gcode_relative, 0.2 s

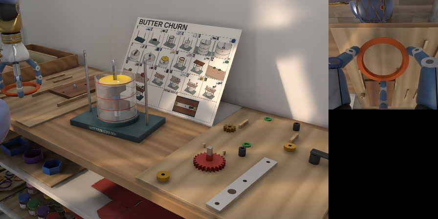R 343 135 79, 0 0 -100, 49 87 0, 116, tips 0 -66 147, 56 32 147, -58 33 147. Base. Camera -220 -955 475, 70 59 -39, 64 -77 -1

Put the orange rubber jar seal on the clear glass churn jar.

G91 G1 X4.2 Y-11.4 Z21.9 A0.0 B-0.2 C0.9 S101.6
